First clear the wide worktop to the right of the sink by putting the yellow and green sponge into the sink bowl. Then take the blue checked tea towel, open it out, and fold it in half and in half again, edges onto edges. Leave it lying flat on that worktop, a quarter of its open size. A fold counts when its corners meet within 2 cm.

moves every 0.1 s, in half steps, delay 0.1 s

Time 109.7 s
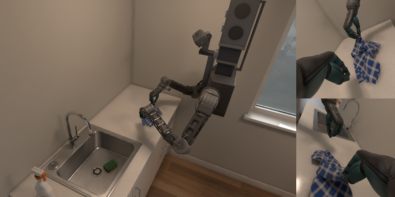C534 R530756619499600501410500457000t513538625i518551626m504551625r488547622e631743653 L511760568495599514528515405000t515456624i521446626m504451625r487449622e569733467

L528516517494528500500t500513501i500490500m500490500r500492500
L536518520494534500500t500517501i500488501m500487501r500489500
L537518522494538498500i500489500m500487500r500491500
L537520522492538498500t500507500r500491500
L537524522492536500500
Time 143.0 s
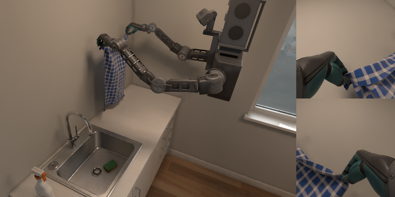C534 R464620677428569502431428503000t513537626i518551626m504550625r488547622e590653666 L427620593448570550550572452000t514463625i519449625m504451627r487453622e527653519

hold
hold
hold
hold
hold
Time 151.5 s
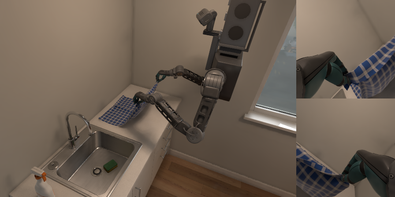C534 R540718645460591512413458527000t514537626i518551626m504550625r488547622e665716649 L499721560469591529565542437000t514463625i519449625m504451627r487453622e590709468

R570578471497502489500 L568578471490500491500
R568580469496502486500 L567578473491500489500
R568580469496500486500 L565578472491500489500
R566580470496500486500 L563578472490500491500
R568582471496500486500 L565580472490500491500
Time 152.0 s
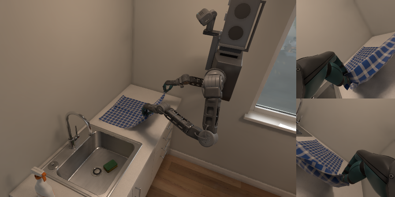C534 R559740637471595510409470529000t514538625i518551626m504550625r488547622e684713643 L517742552478595521569531434000t514463625i519449625m504451627r487453622e607707461

R566582470496500486500 L563580473491500489500
R565584472496500486500 L563578473489502488500
R565582472496500486500e545482483 L563578472488502490500
R566580470495500488500e541482483 L563578472490500491500
R563578472495500488500e536484480 L560576475492500491500
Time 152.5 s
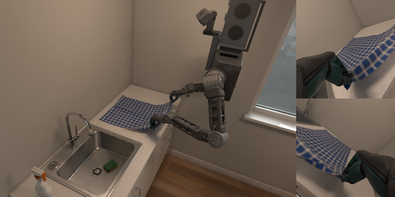C534 R577762629483598506406482530000t514538625i518551626m504550625r488547622e697708637 L534764544487598513571518432000t514463625i519449626m504451627r487453622e619704458

R559574472497500489500e530486478 L556572476492500491500
R554568475497500491500 L549564478492500493500
R550560480498500493500 L543556482494500494500
R538548485498500493500 L536544486
R527534487 L524530489497500497500
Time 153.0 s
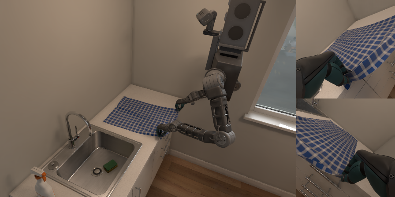C534 R591778623490599504405490530000t514538625i518551626m504550625r488547622e703705632 L547779539493599507571510431000t514463625i519449626m504451627r487453622e626702458

R513518493 L512516495
R504506499
hold
hold
hold
Rt504526489r500501500 Lm501509495
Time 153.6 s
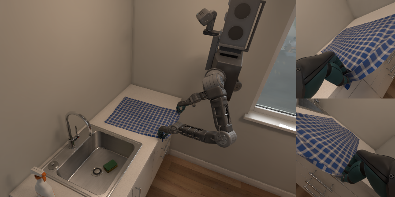C534 R593782622492600503405491530000t514538625i518551626m504550625r488547622e705705630 L549782538494600506572509431000t514463625i519449626m504451627r487453622e627702459

R500498500t503516494i502492497m500501499r499507501 Lt502484494i501506498m501501498r499494501
Rt502497498i503509500m500514500r499518501 L501498498t501503498i502487501m500485500r499484501
Rt501483499i503521500m500521501r500525500 Lt501516499i501479500m501479499r499476500
Rt500480500i501520500m500517500r500521500 Lt500520500i500479499r500483499
Rt500484500i501516499m500512500r501510499 Lt500515501m500487499r502492499
Rt500494500i500506500r501504499 Lm500494499r501494499
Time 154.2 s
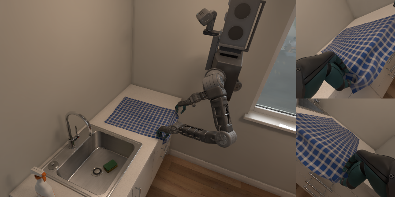C534 R593782622492600503405491530029t515525624i521569626m504569626r487571623e705705630 L549782538494600506572509431029t515475624i521430626m504432626r486431622e627702459

Ri500502500 Li500499500
hold
hold
hold
hold
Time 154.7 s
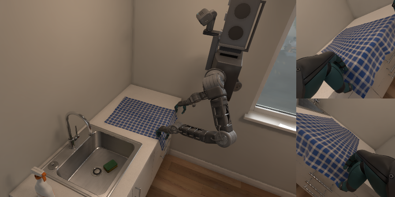C534 R593782622492600503405491530041t515519624i521575626m504575625r488575622e705705630 L549782538494600506572509431040t515481625i521425625m504426625r487425621e627702459

R500498500 L499498502
hold
R498494499 L498496499
R494484498 L496484501
R489472496 L492470504
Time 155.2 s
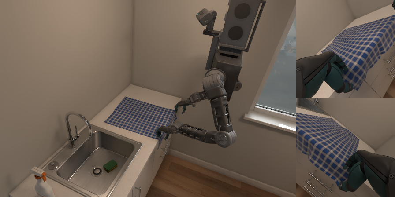C534 R593781622492600503405491530041t515519624i521575626m504575625r488575622e705705631 L549781538494600506572509431040t515481625i521426625m504426625r487425621e627702458

R478458497 L483458507500498500500
R462452501 L472452510500496500500
R435464515499502497500 L453464517499486497500
R411484531498504493500 L438482523497474495500
R399496542498504493500e400546525 L428494528498468493500
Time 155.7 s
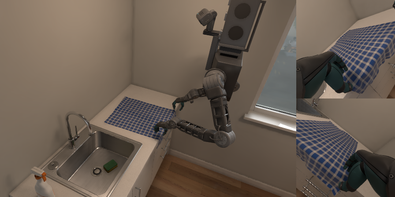C534 R584771622492600503405492531041t515519624i521575626m504575625r488575622e699708632 L543772540494600505575508434040t515481625i521426625m504426625r487425621e626704460

R399500542497504495500 L427500525495468494500
R401502542497502495500 L427502525495470494500
R403502541496502492500 L432502525497470495500e458536573
R418500535497502495500 L442500519497476497500e454522546
R442500524499502497500 L458500512497482497500e463514530
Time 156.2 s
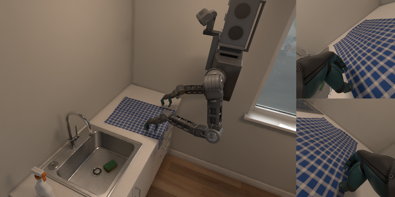C534 R555771634499600500406499534041t515519624i521575626m504575625r488575622e668718638 L522771547499600501592501460040t515481625i521426625m504426625r487425621e616717484

R474502511 L479500506
hold
R500500500
hold
hold
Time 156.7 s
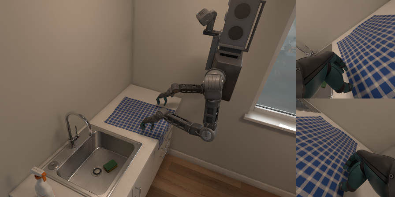C534 R550771637500600500406500534041t515519624i521575626m504575625r488575622e664719639 L518771548500600500594500466040t515481625i521426625m504426625r487425621e613718486

B501500500
B510500500
B525500500
B539500500
B546500500
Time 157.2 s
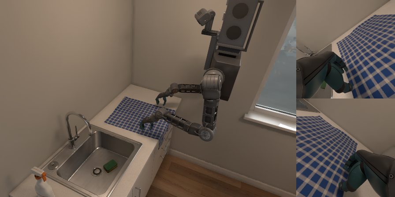C534 R544772639500600500406500534041t515519624i521575626m504575625r488575622e656719642 L512771551500600500594500465040t515481625i521426625m504426625r487425621e605718490

B543500500
B532500500
B515500500
hold
hold
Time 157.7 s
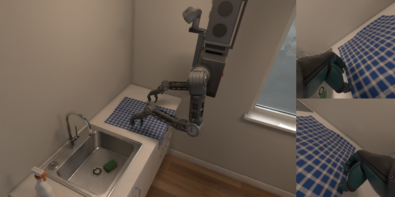C534 R528771646500600500406500534041t515519624i521575626m504575625r488575622e642719648 L496771558500600500594500465040t515481625i521426625m504426625r487425621e592718496

hold
hold
R500500500
hold
hold
R498520508 L498522506497500501500
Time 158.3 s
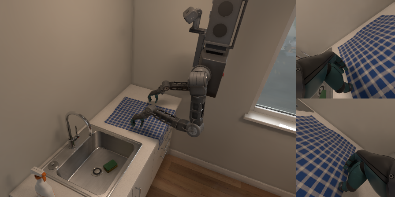C534 R529771646500600500406500534041t515519624i521575626m504575625r488575622e643719648 L497771557500600500594500465040t515481625i521426625m504426625r487425621e593718495

R494542513503498499500 L498542512495498503500e487502507
R494550513 L498550514495498503500e480502498
R496546507 L496546507e483502501
R499536504502500501500 L499536504
R501524503 L501524503500500500500
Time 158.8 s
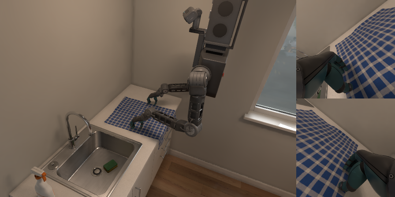C534 R528782648501600501406500534041t515519624i521575626m504575625r488575622e641719647 L496782560499600497594500466040t515481625i521426625m504426625r487425621e589719497

R500512500
L500504500
L500500500
hold
hold
hold
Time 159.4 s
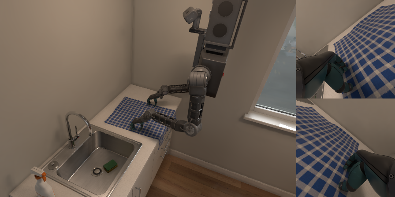C534 R528784648500600502406500534041t515519624i521575626m504575625r488575622e641719647 L496784560499600497594500466040t515481625i521426625m504426625r487425621e589719497

R500502500 L500502500
R500504500 L500504500
R500504500 L500504500
R500504500 L500506500
R500506500 L500506500
R500508500 L500506500
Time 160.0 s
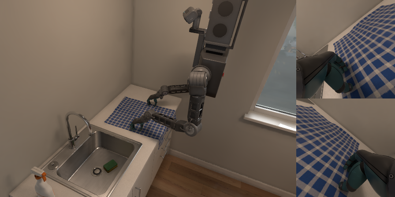C534 R528785648500600502406500534041t515519624i521574626m504575625r488575622e641719647 L496785560499600497594500466040t515481625i521426625m504426625r487425621e589719497

L501508498
Ri500501500
R503506499t501502500 L503506499t500498499
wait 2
Rt501502500m501500500 Li501498501
Rt501503500
Ri500502500 Lt500500501i501497501
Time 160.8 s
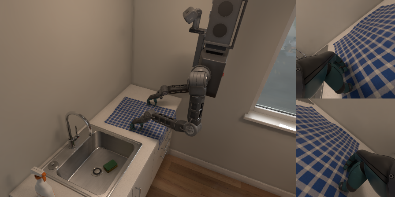C534 R528785648500600502406500534041t515518624i521574625m504574625r488575622e640719647 L496785560498600497594501466039t515480624i521427625m504426625r487425621e589719497

hold
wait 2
Rm499500500 Li500497500
hold
Lt500501499i500497500
Ri501500500 L503506499499500502500
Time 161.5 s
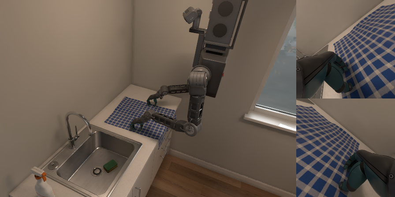C534 R528785648500600502406500534040t515519624i521575625m504574625r488575622e640719647 L496785560498600497594501466039t515480625i521426625m504426625r487425621e589719497

L503506497501500504500
Lt500501500
L503506499
Ri499500500 L503506499t500498500i500502500r500505500
Lt501493500i500505500m500502500
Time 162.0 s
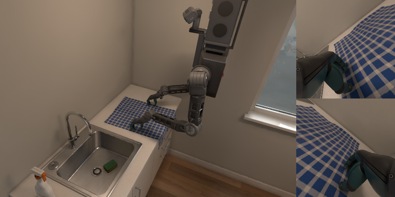C534 R528785648500600502406500534040t515519624i522575625m504574625r488575622e640719647 L496785560496600498594503466040t515480624i521424625m504426625r487425621e590719497

Lt501490499i500506499
Li500505499m500503500r500502500
Rm501500500 Lt501495500r500503500
Rt501501499 Lt500499500i500501500
Ri500499500 Lt500501500m500501500r500503500
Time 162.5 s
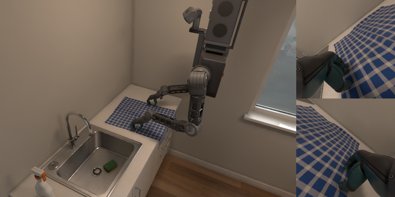C534 R528785648500600502406500534040t515520624i521575625m504574625r488575622e640719647 L496785560497600498594502466029t515473623i521431624m504429625r487431621e590719497

R502504501
Lt500502501i500499501
Rt500500501
Rt500499501i500500501m499501501 Lt500502501
Rt500502501i500497501m499497501r500496500 Lt500501500i499500500m500501500r500501500
Rt500504500i500495500m500495500r500495500 Lt501495499i500504499m500503500
R504506499t500505500i500493500m500494500r500495500 L503508497t501487497i500508498m500505499
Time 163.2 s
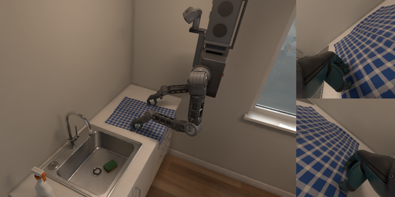C534 R528785648500600502406499534038t515520624i521573626m504574626r488574622e640719647 L496785560496600498594503466029t515474624i521431625m504430625r487434621e590719497

R504508499t499505500i500493500m500494500r500495500 Lt502481495i500511498m500506499r500501500
Rt500505500i500493500m500494500r500495500 Lt502483495i500509498m500505499r500502500
Rt500505500i500493500m500494500r500495500 Lt501489497i500507498m500504499r500503500
R504506499t500505500i500493500m500494500r500495500 Li500505499m500504500r500504500
Rt500505500i500493500m500494500r500495500 Lt500495499
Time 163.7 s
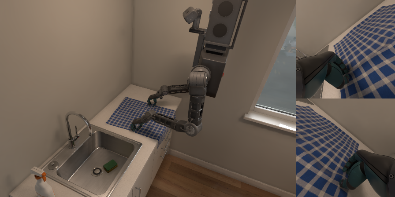C534 R528785648500600502406499534023t515526625i521564626m504564626r488565622e640719647 L496785560496600498594503466002t517456619i521442623m504437623r487437621e590719497

Rt500505499i500492499m500494499r500495500 L503506499i499506499m500503500r500503500
Rt500506500i500491499m500494500r500495500 L503508499t500493498i499507498m500503499r500503500
Ri500492499m500494500r500495500 Lm500503499r500503500
Rt500504500i500494499m500495500r500495500 Li500507498m500503500r500503500
Rt500506500i500494499m500494500r500495500 L503506497t501492497i500508498
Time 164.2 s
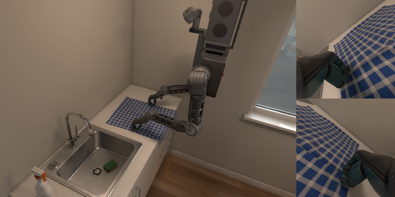C534 R528785648500600502406499534005t515533625i521552626m504554626r488557622e640719647 L496785560496600498594503466000t516456620i520442624m504443623r487442621e590719497

Rt500506500i500495499m500494500r500495500 Lm500502500
Rt500503499i500497499m500497499r500494500 Lt501491497i500509498r500502500
Rt501512497i499493498m500496498r500494500 Li500509497m500502499
Rt502521493i499489496m501494497 Lt500489496i500509497
Rt503527490i498486494m501493497 Li499510497m500502500r500501500
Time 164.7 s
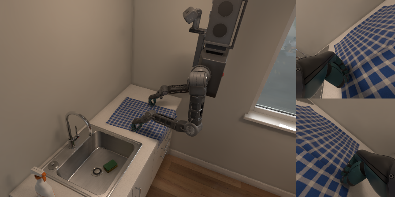C534 R528785648500600502406500534001t515533625i521549625m504549625r488549622e640719647 L496785560496600498594503466000t517456621i521443624m504444623r487445621e590719497

Rm501494497 Lt500489496
Lm500502500r500501500
Ri494490496 Lt501488495i500511496r500502500
Lt501487495m500502499
hold
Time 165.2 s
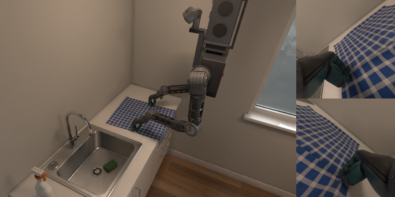C534 R528785648500600502406499534000t514537625i524546624m505549625r488547622e640719647 L496785560496600498594503466000t517456621i520443625m504446623r487446621e590719497

Ri498488495
R504506501
Li499512496
Rm500492496
hold
Lm500502500
hold
Lr500501500
Lt500486494
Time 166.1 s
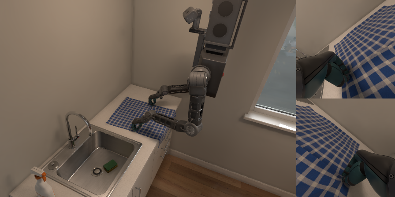C534 R528785648500600502406499534000t510537624i518548625m504550626r488547622e640719647 L496785560496600498594503466000t517456622i521443625m504447624r487448621e590719497

R504496501 L505498497m501502499
R504472501 L503474497501500498500
R502446501499500502500 L500446500i499513495
R499426504499500504500 L495424503503500499500
R500418508499502504500 L493416508504502499500
R496414511500504506500 L486412512506504502500
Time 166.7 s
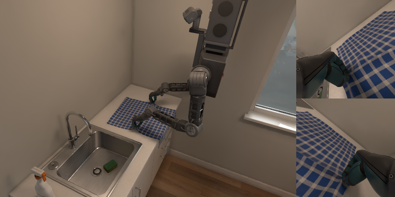C534 R528772649498600501406498534000t510537624i518548625m504550626r488547622e643719649 L496773560497600499594503466000t517456622i520443625m505447624r487448621e590718494

R495412515502504507500 L479410521505506506500
R495412522503508509500 L473412532504508508500
R494412525505510512500 L469412539505510510500
R494414527507510513500 L464412541505510512500
R493416529507510511500e492496512 L464416543507510513500
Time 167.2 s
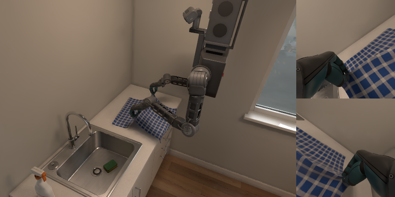C534 R527751653491600504408490539000t510537624i518548625m504550626r488547622e644718650 L490751566491600504592509461000t517456622i520442625m505447624r487448621e584718495

R492416531505510510500e487496515 L463416545507510511500
R492416531505510512500 L460418546505510510500
R491418535507510513500 L459420550505510512500
R488426538507512511500 L457428556507512513500
R489440536506516508500 L453438563507516511500
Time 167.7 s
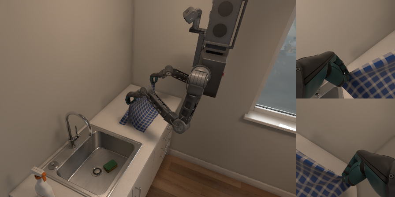C534 R525728662481598511414478546000t510537624i518548625m504550626r488547622e641717653 L480729579481598510586521453000t517456622i520442625m505447624r487448621e569718502

R488454532506518508500 L447446569508518509500i500513495
R489462528508520509500 L445458575508520507500
R489468528508520507500 L445468577508520507500
R489472528508520507500 L442472578508520507500
R489472530508520507500 L441474580508520507500e430462535
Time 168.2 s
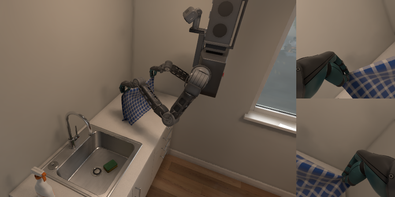C534 R521715672476595521426468559000t510537624i518548625m504550626r488547622e632718652 L464715600476595521574532441000t517456622i521443625m505447624r487448621e548712516

R488472532508520507500 L441474580508520509500e425452525
R486474531506520506500 L440474578508520509500e431450533
R488474532506520506500 L441472580510520507500e436446539
R488474532508520507500 L443474581510520507500e436438539
R488472532508520507500 L444474579508520507500e435428540
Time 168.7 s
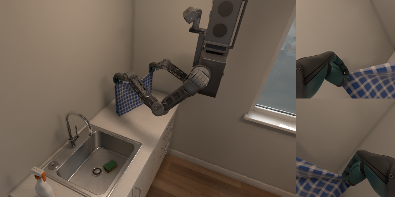C534 R518707681475591532441459570000t510537624i518548625m504550626r488547622e625717651 L448708622475591532559540430000t517456622i521443625m505447624r487448621e529697526

R486474531508520507500e469492513 L442474578508520507500e440420551
R487474534508520507500e470484530 L440474580508520507500e453414569
R488476532506518506500e473482533 L446476571508518507500
R490480524505514504500e478488518 L459482556506514506500
R494488513503510503500e484494505 L474490536503508503500
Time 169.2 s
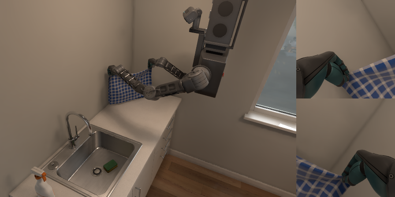C534 R515700690476587542456451576000t510537624i518548625m504550626r488547622e617714656 L434701643477588542544548424000t517456622i521443625m505447624r487448621e518676544

L488496517502504501500
hold
hold
hold
hold
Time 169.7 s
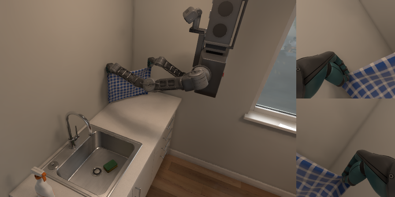C534 R514699691477587544459450577000t510537624i518548625m504550626r488547622e616714656 L431700646477587544541549423000t517456622i521443625m505447624r487448621e518672548

hold
hold
hold
hold
hold
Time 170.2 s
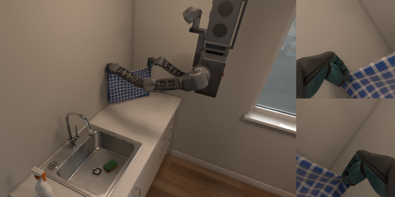C534 R514699691477587544459450577000t510537624i518548625m504550626r488547622e616714656 L431700646477587544541549423000t517456622i521443625m505447624r487448621e518672547

hold
hold
hold
hold
hold
